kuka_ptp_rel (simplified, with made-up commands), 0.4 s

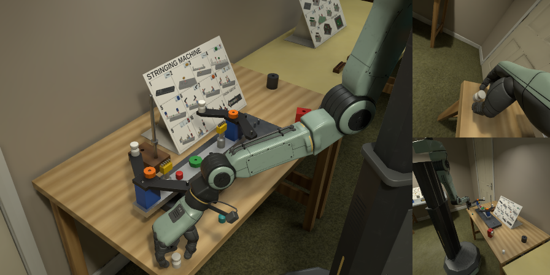R joints -96 8 69 9 -40 -14, -12 525 29, 0 0 -100, -26 97 0, 24, tips 20 26 149, 20 86 150, 8 52 89, -14 48 79. Torso joints 819. Base. Camera -672 580 895, 79 -16 -59, -19 -98 1

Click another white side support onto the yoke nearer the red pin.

PTP_REL {A1 0.12, A2 0.03, A3 -0.23, A4 0.14, A5 0.18, A6 -0.22}
GRIP(18.0)
SET_thumb({thumb_x -0.1, thumb_y 4.9, thumb_z 0.0})
SET_index({index_x 0.4, index_y -3.5, index_z 0.1})
